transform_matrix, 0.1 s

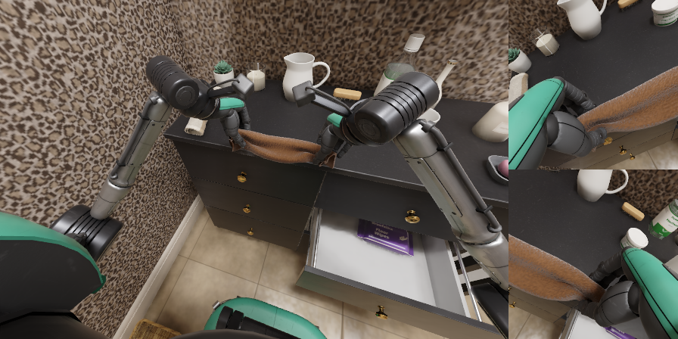R 477 -6 944, -1 20 -98, 100 -1 -2, 14, tips 18 30 125, 21 59 126, 4 59 126, -12 52 122, -27 53 109. L 477 178 947, 0 -21 -98, -100 -1 0, 12, tips 18 -34 124, 21 -62 126, 4 -60 126, -12 -55 122, -27 -55 110. Base. Head 18 42. Camera 144 26 1266, 60 23 -77, 31 -95 -5
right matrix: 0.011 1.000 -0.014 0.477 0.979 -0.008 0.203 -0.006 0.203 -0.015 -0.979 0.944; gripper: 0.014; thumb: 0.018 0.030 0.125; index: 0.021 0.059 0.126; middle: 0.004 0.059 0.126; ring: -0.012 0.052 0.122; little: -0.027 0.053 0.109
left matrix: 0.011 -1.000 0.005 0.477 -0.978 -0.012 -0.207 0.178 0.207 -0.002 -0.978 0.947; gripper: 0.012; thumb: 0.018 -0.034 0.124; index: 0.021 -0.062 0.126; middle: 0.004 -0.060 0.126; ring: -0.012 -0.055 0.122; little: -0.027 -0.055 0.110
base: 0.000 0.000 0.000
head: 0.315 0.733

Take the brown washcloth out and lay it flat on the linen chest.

right matrix: 0.010 1.000 -0.011 0.496 0.979 -0.008 0.204 0.017 0.204 -0.013 -0.979 0.944; gripper: 0.000; thumb: 0.016 0.036 0.124; index: 0.021 0.055 0.125; middle: 0.004 0.057 0.125; ring: -0.013 0.051 0.122; little: -0.027 0.054 0.109
left matrix: 0.012 -1.000 0.009 0.497 -0.978 -0.013 -0.207 0.203 0.207 -0.006 -0.978 0.946; gripper: 0.000; thumb: 0.016 -0.042 0.122; index: 0.021 -0.055 0.124; middle: 0.004 -0.056 0.124; ring: -0.012 -0.054 0.121
